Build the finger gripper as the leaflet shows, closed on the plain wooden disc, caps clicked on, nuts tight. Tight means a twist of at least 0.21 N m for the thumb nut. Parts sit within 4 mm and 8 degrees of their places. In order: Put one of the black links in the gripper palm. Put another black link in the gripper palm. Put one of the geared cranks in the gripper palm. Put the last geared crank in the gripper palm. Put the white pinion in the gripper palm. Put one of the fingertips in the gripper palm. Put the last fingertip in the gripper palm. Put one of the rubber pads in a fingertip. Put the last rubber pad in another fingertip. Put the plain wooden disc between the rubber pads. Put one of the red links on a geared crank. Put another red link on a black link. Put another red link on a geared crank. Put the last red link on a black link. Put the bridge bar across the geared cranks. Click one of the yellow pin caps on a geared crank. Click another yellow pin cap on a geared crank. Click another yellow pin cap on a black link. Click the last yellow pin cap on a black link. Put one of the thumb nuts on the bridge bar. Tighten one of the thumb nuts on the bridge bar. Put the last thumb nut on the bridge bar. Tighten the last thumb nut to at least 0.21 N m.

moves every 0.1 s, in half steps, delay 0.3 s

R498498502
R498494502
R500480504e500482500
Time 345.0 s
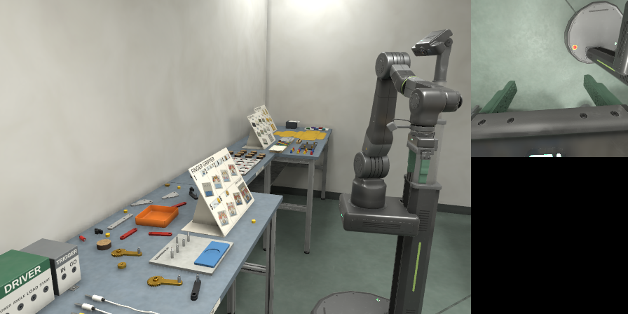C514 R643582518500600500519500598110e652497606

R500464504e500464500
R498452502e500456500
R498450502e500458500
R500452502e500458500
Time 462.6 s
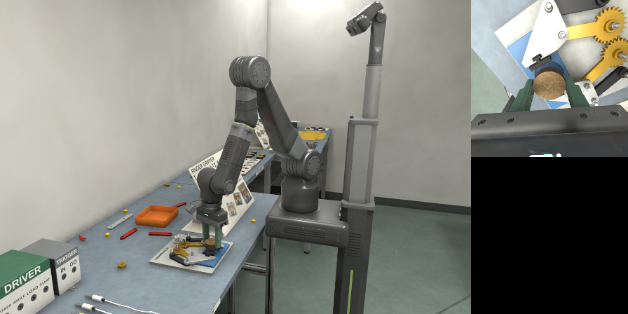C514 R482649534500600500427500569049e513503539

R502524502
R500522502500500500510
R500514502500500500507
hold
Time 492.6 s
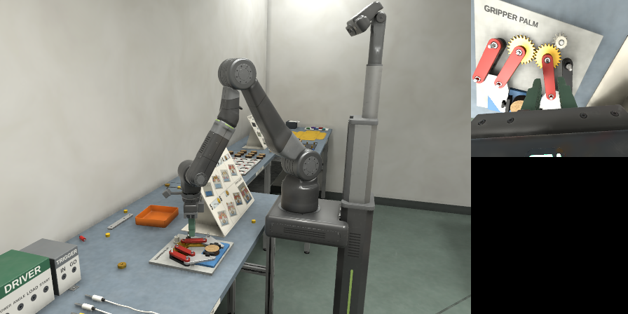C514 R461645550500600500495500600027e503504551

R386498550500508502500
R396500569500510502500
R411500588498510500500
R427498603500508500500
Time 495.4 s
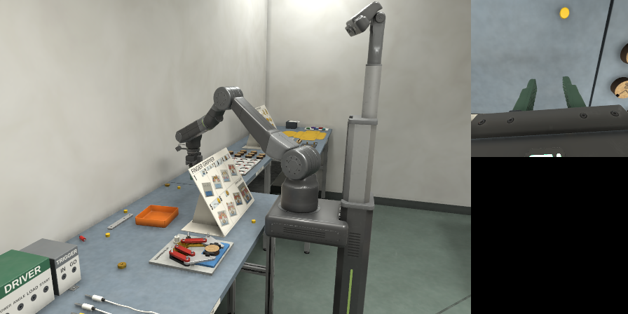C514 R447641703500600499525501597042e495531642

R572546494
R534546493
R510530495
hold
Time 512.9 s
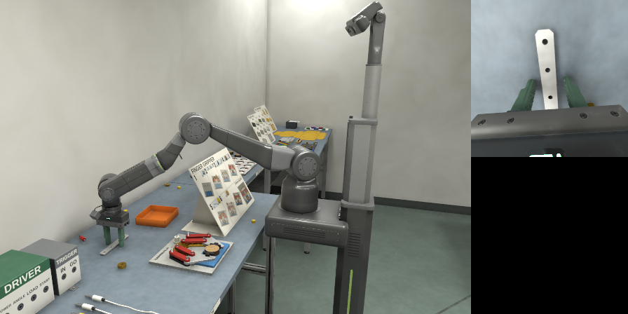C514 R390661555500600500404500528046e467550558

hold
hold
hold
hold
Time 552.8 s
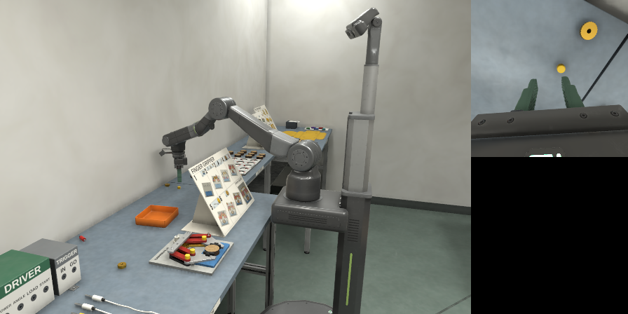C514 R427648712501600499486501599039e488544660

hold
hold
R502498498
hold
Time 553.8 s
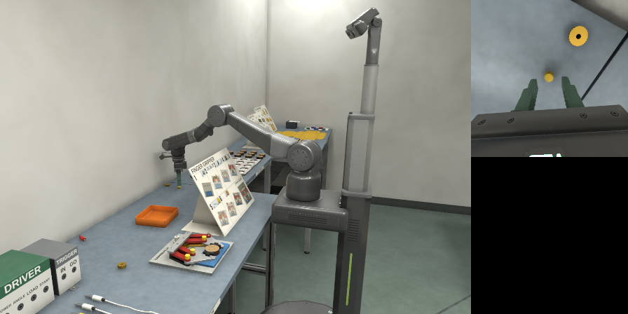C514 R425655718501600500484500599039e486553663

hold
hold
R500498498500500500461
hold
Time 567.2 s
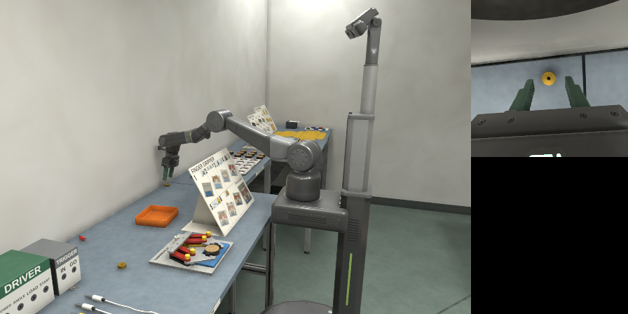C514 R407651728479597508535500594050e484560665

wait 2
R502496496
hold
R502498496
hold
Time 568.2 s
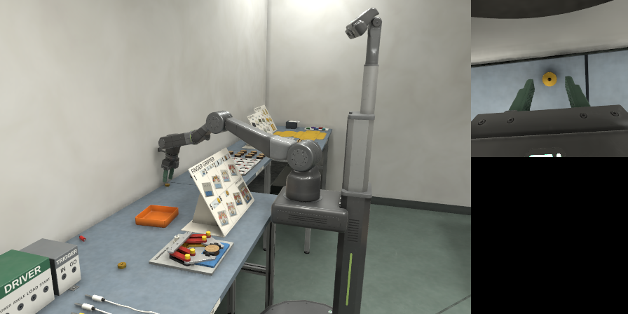C514 R407652727479597508535500594050e484560665

R502524498
R504512498
hold
hold
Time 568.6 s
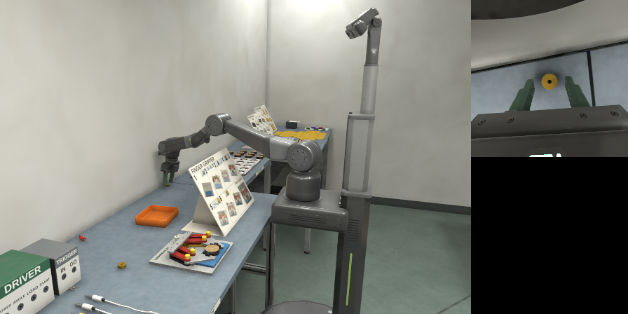C514 R407658727479597510543500590050e483564665

R502498498502500500460
R502498498500500500460
R500498498500500500460
hold
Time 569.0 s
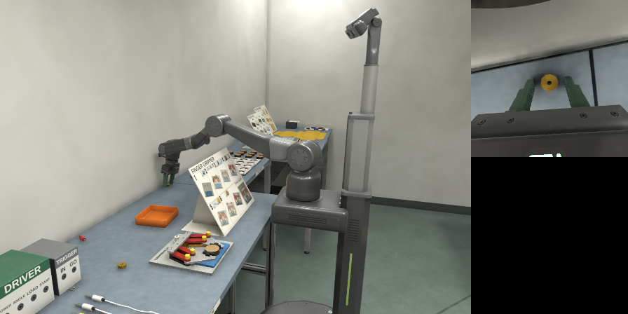C514 R407660727479597510543500590050e483565665

R502498498500500500462
hold
hold
hold
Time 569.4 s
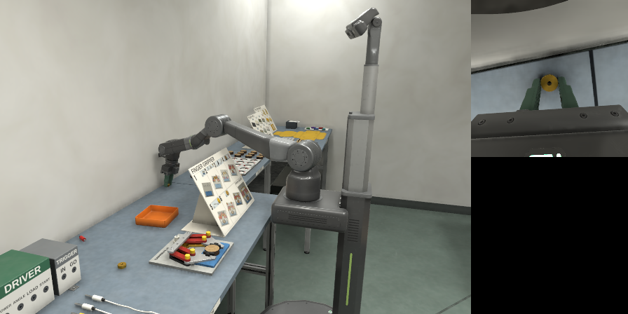C514 R407660727480597510543500590027e483565665

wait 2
R499464494
R499430484
R492418451
R485432415
R478458387
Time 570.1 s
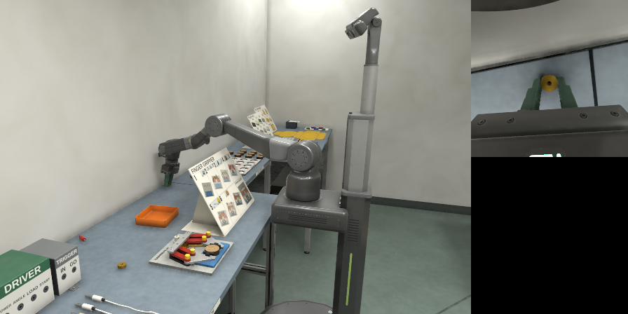C514 R407657727479597510543500590026e483563665

R477482377500500500500
R479496373
R481498373
R483498371
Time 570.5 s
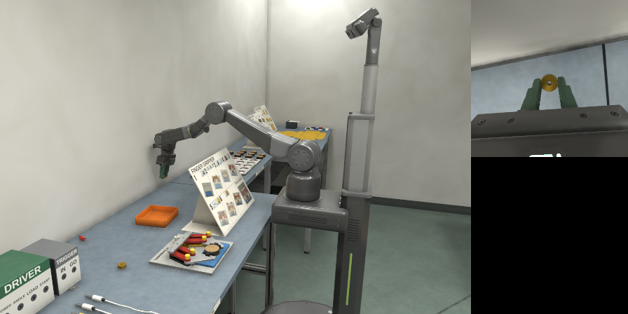C514 R403643710479597510543500590026e483547654

R485498373
R489498372500498500500
R493498372
R495496372
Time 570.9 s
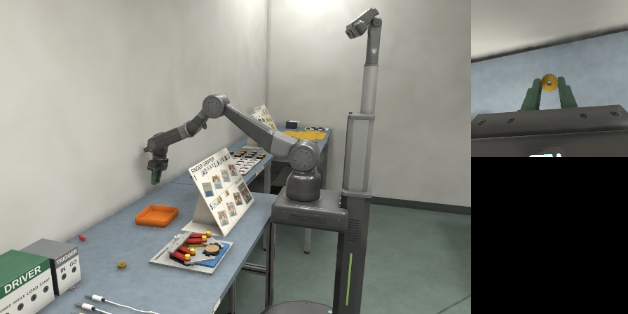C514 R399643683479597510543500590026e482539639

R499498372
R503498373
R507498375
R511498375
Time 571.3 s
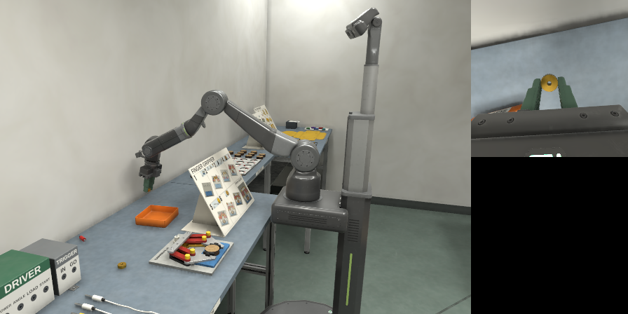C514 R397643654479597510542499591026e481533623

R515498374
R521498374
R525498375500498500500
R532498379
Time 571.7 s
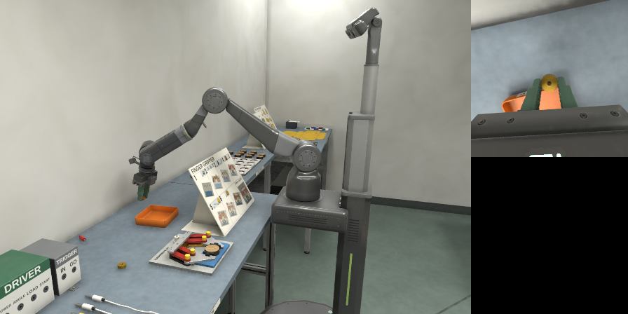C514 R397643630479597510542499591026e483530607

R538498380
R544496382
R550498383498500500500
R556498385
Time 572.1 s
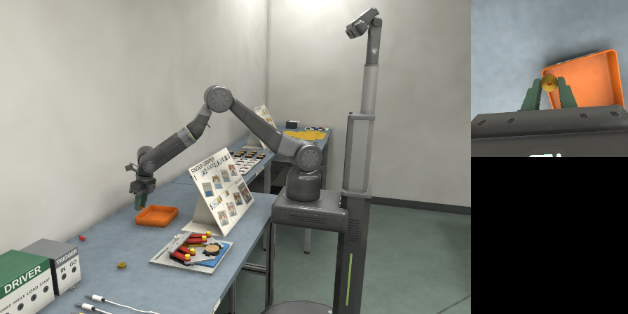C514 R403643598479597511541499591026e486527592

R561496388
R565496392
R571498395
R578498399
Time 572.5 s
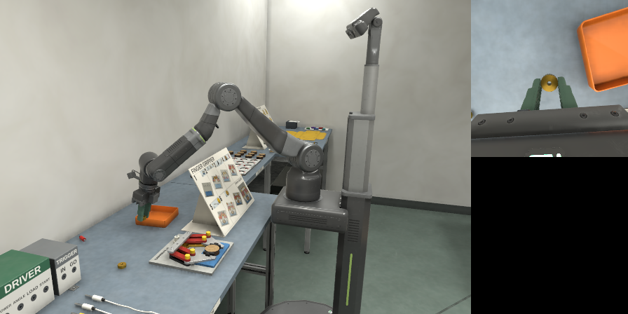C514 R413643572479597510542499591026e493524578

R582498403
R584500406
R583502415
R567506436
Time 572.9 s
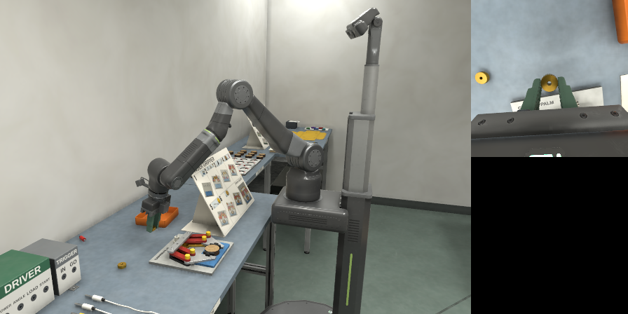C514 R428643548479597510542499591026e503521565

R547512460
R525510482
hold
hold
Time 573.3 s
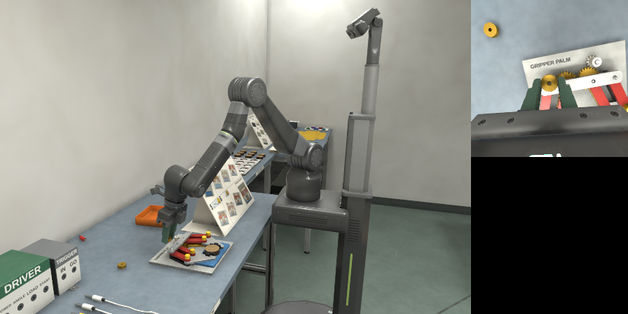C514 R445644530479597510541500591026e513519554

hold
hold
hold
hold
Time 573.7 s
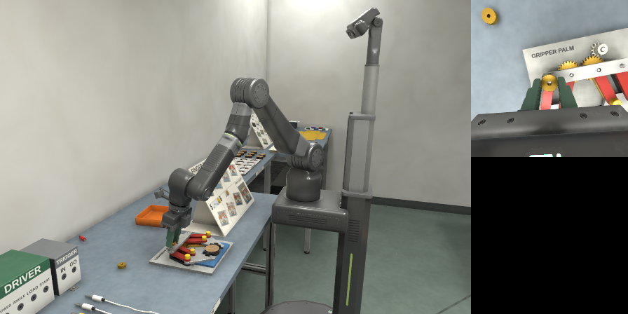C514 R448645528479597510541500591026e514520553

R502498504
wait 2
R500498502
hold
R502500502
R502504500
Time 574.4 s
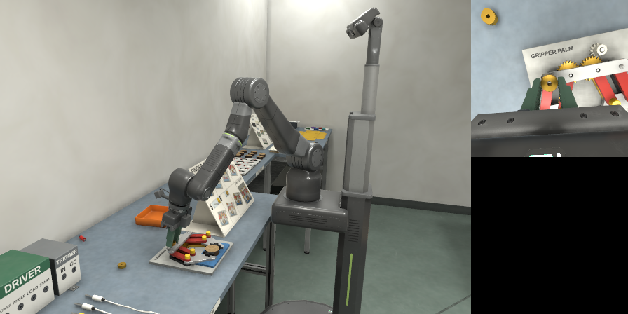C514 R448645528479597510541500591026e514519553

R502510500
R502514500
R502512502500508500500
R500506502500524502500
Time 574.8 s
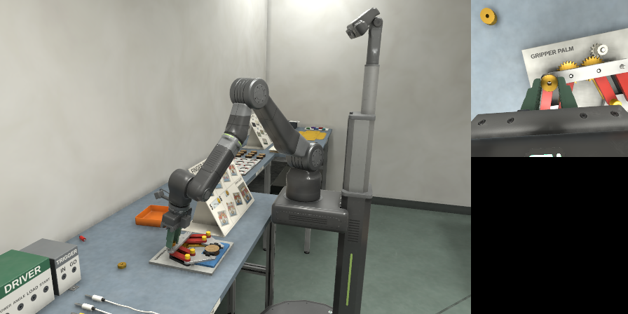C514 R448646528479597510541500591026e514520553

R500504502500538500500
R500504502500544500500
R502504502500546500500
R502504502500548500500
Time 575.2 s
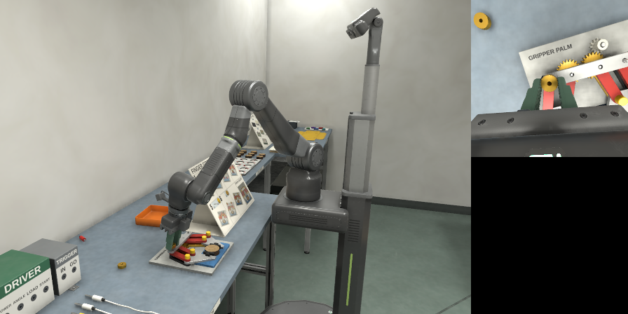C514 R448648528480597513552500585026e513522551

R502504502500548500500
R502504502500548500500
R502504502500544500500
R502504502500536500500
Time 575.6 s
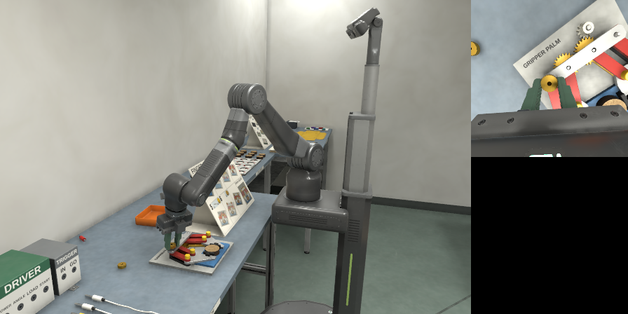C514 R448648528486597519578499562026e512524550

R502504504500524500510
R502504504500512500500
hold
hold
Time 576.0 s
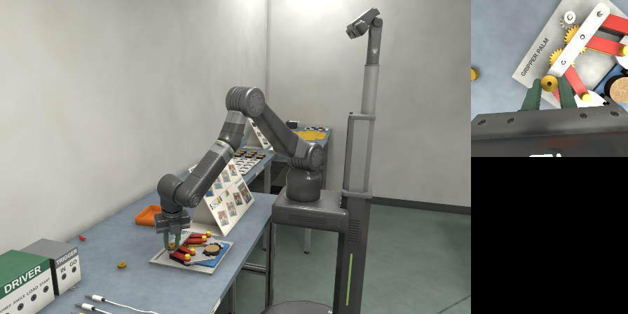C514 R448648528491597522592499539026e510527549

hold
hold
hold
hold
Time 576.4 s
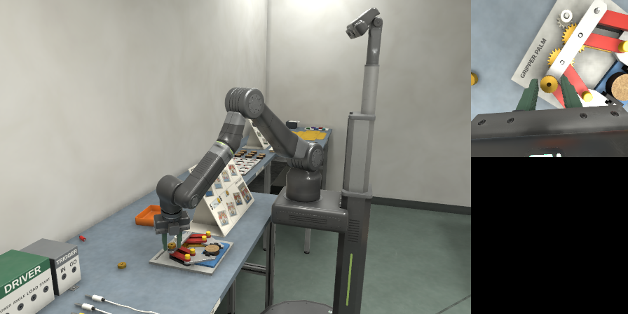C514 R448648528493597523594499534036e510528549

R502498500498476500500
R502498500496450498500
R502498502496432498500
R500498502496422498500
R500498502496416496500
R502500502498414496500
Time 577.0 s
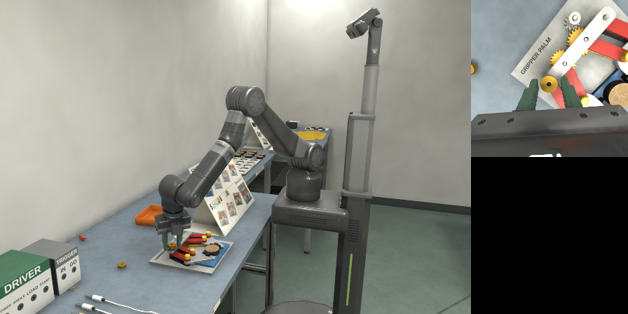C514 R448648528490597520589499545036e511526549

R502500500498412496500
R502498500497412494500
R502498502499414494500
R502498502502412496500
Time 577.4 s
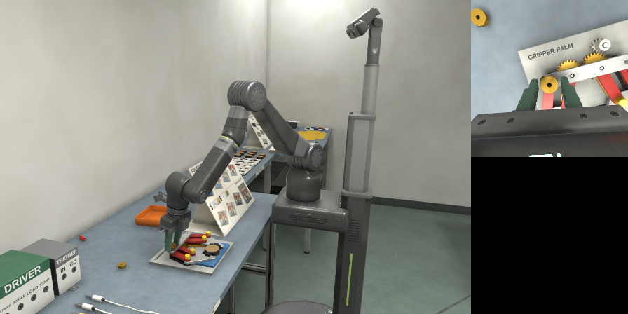C514 R448649528483598508540500592036e512522552

R500498502502412496500
R500498502502412496500
R502500502502412496500
R502498502502412496500
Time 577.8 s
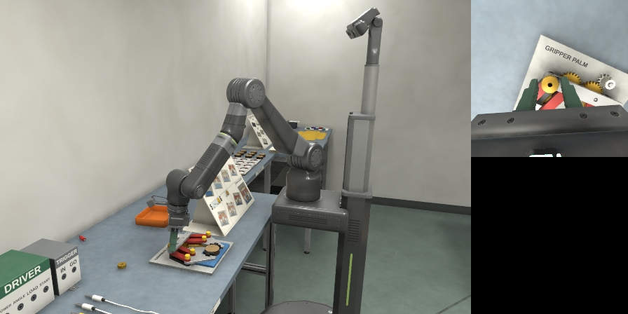C514 R448649528485599496475500597036e511520556

R502498502504414498500
R502498500504414498500
R502500500504412498500
R500498502504412500500
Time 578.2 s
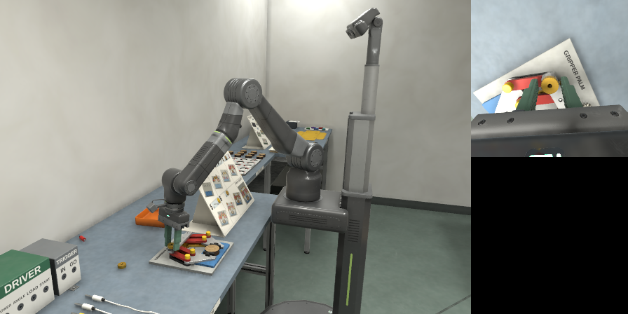C514 R448649528493599490420501560036e508520558

R502498502504412502500
R502498502504412502500
R502500502504412502500
R502498502504414502500
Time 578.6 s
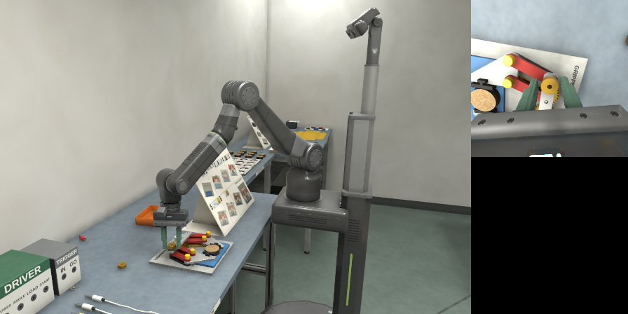C514 R448649528500600491400501506036e506522558

R502498502502414504500
R502498500502414504500
R502498500502414504500
R502498500501418506500
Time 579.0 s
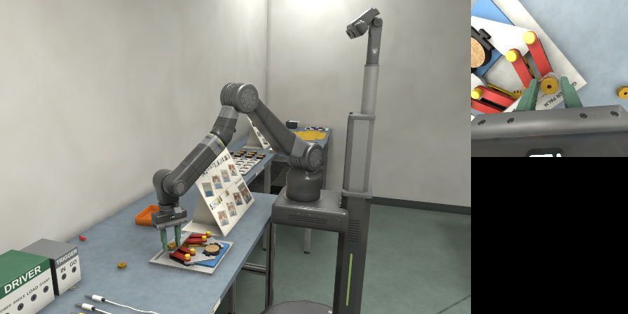C514 R448649528504600497423501437036e505524557

R502498502500436504500
R502498502500454502464
R502500502500476502500
hold
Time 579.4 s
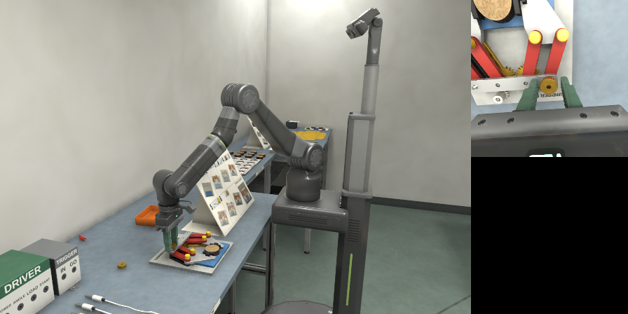C514 R448649528502600500477500403036e506524556

hold
hold
hold
R500498500498508500500
